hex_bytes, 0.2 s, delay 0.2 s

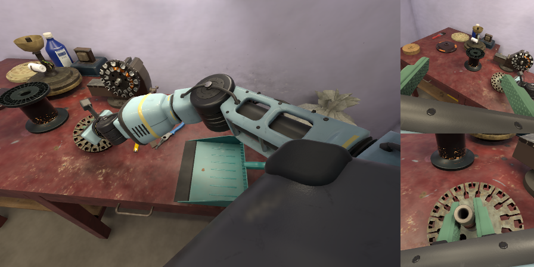R -400 441 455, -76 41 51, 46 -22 86, 20. L -503 19 -42, -38 26 89, 92 11 36, 110. Camera 524, 0 73 68, 100 0 0

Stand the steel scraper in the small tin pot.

7EE8307B7848834895FFF800800800800800800000
